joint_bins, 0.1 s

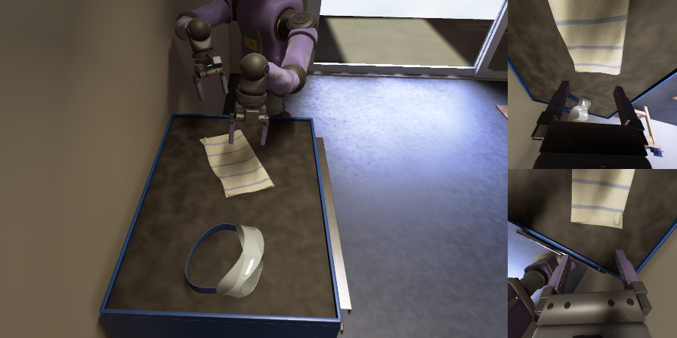R joints 90 -3 -69 71 -98 88 -9, 383 130 1079, 6 35 -93, 99 -16 0, 68. L joints 73 35 -12 59 26 -113 41, 462 365 1082, 23 11 -97, -79 60 -12, 68. Torso joints 406. Camera 956 910 1640, -51 -54 -67, -73 68 1

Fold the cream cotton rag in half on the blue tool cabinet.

126 127 127 125 123 120 131 225 128 128 128 128 128 128 128 255 128
